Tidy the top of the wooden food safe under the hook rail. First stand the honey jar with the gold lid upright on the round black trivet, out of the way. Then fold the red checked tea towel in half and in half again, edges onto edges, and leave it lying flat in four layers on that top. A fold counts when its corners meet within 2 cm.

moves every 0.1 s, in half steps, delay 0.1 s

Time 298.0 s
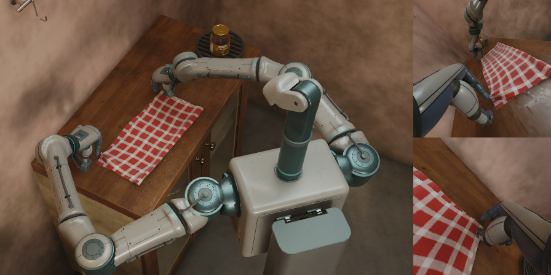C551 R471856581508599511418500557000t517546619i521586623m505530575r492526570l482529563e568791535 L424848515513596524452527417013t508496622i521467611m507468570r492471564l483469556e441812409

L487500490511500493500
L492500493507500497500
hold
hold
hold
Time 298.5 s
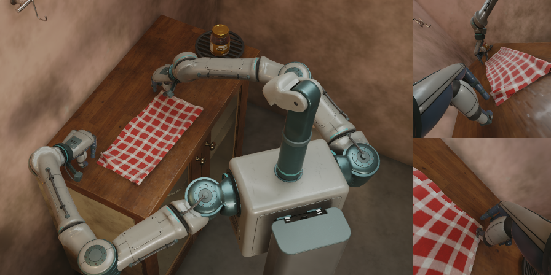C551 R471856581508599511418500557000t517546619i521588623m505530575r492526570l482529563e568790535 L421848513518593533454537419013t508496622i521467611m507468570r492471564l483469556e443814407

Lt503499501i499496502m500500501
Lt529484502i496471511m499499514r499500504l500500501
Lt554461493i497438509m497466548r497487534l500498516
Lt557438475i503414490m497410544r493440553l491478540
Lt530427458i507423470m498395515r492401530l480437539
Lt494434456i509454471m500422485r494407497l478420511
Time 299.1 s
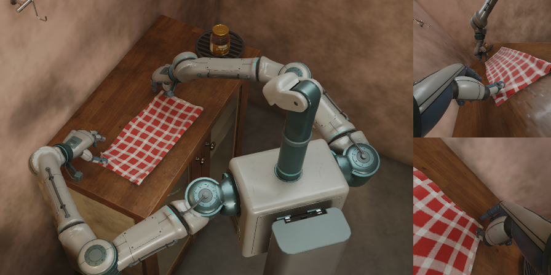C551 R471856581508599511418500557000t517546619i521588623m505530575r492526570l482529563e568790535 L421848513518593533454537419037t574436601i521378609m504389622r486417618l474446597e443814407

Lt482460473l485435486
Lt488484489i501500500m501490491l495473486
Lt496504504i495520518m500509506r499497497
Lt495521512i491550529m499553520r501531518l501515510
Lt484535513i493573522m500587505r505579512l508549514
